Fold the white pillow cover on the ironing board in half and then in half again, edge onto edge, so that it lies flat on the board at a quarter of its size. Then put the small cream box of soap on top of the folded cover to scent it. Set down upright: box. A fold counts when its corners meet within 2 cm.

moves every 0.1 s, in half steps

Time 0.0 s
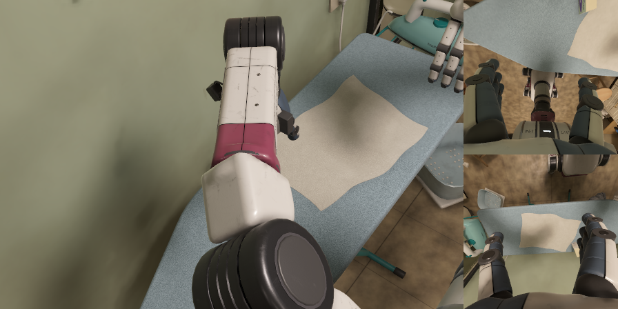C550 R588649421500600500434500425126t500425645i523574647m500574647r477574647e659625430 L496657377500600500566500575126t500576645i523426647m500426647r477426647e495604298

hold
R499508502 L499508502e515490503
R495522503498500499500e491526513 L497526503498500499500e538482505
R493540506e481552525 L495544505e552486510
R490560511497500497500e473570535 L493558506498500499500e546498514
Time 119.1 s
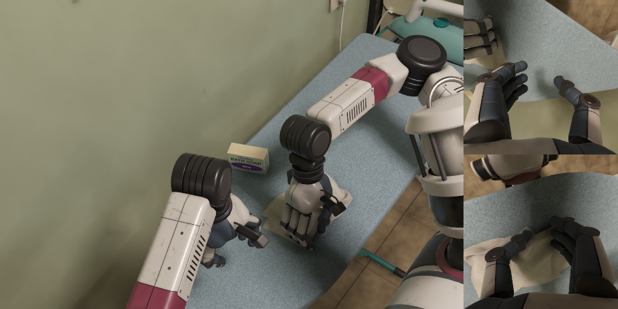C550 R517725382504596471420486441030t500476644i523524647m500524647r477524647e577676448 L477699362507599508435511425044t500532645i523470647m500470647r477470647e454661283

Rm500499500
R500502498499502502500t500505499i500497499m500496499r500497499
R500502498499504502500t500510497i500494498m500493498r500494498
R499502496499506502500t500514495i500492498m500492497r500492498
R497502497499506502500t500512496i500493499m500493498r500493499
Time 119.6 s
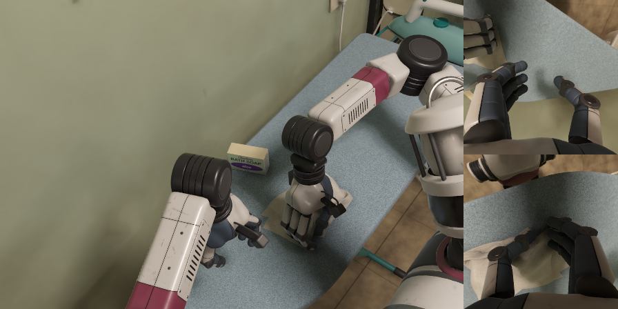C550 R517726382501596471419484444013t500486641i523517645m500517645r477518645e578676449 L477699362507599508435511425044t500532645i523470647m500470647r477470647e454661283

R497502497497506503500i500495499m500495499r500495499
R497502497497508503500t500505499i500496500m500496500r500496500
R497504497499508502500t500504500i500496500m500496500r500496500
R499504494499508502500t500504500m500496500r500496500
R499504494497510505500i500497500m500496500r500496500
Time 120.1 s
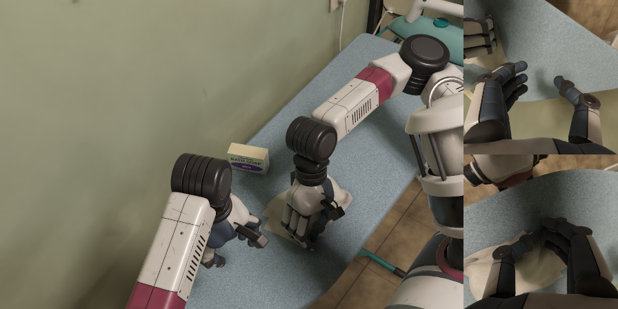C550 R516726381497595469416481450001t500492640i523512645m500511644r477513645e579676449 L477699362507599508435511425044t500532645i523470647m500470647r477470647e454661283

R499504496497512505500t500503500i500497500r500496500
R499502496497512503500t500501501
R497502495497514503500m500498500
R497502495497518505500t500500501
R499502494497520505500t500501500i500499500
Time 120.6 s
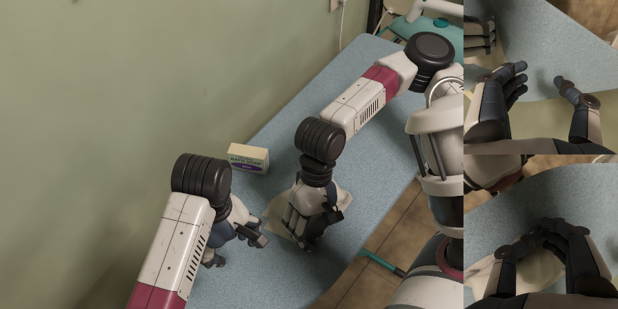C550 R515726380488594468410476463000t500493641i523509645m500509645r477509644e582676450 L477699362507599508435511425044t500532645i523470647m500470647r477470647e454661283

R499502494497520505500t500502500i500498500m500497500r500499501
R497502497499520504500t500501500i500499500m500498500
R497502497499520502500t500500501r500500501
R497502495499520502500t500498501i500501501m500499500r500501501
Rt500497501
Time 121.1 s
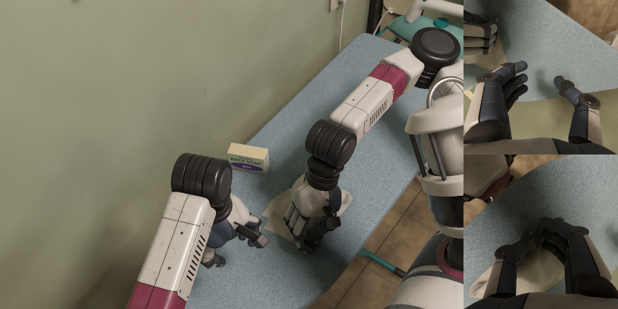C550 R514726379480593469406472479000t500493642i523508645m500509646r477508644e584674451 L477699362507599508435511425044t500532645i523470647m500470647r477470647e454661283

R500502498498504500500t500497501i500502501r500502501
Rt500497502m500500501r500503502
Rt500497502
Ri500501501
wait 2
R500500498
R500498498t500497501i500501500m500501500r500503502
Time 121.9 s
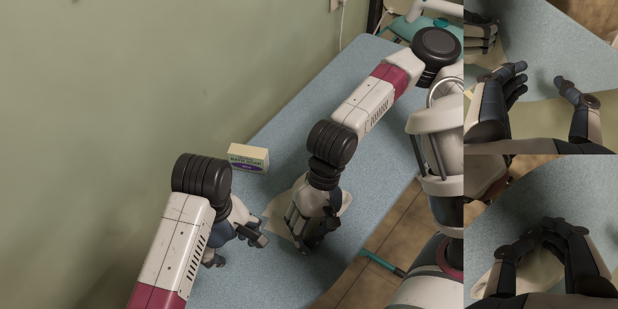C550 R514726378479593469406472481001t500490644i523510647m500509647r477509646e585673451 L477699362507599508435511425044t500532645i523470647m500470647r477470647e454661283

R500496500t500494501i500505500m500506500r500507501
R500494500i500504500m500505500r500505501
R500490500t500490500i500509500m500510500r500510500
R498488500t500496500i500503500m500504500r500504500
R498480500t500491500i500508500m500509500r500509500
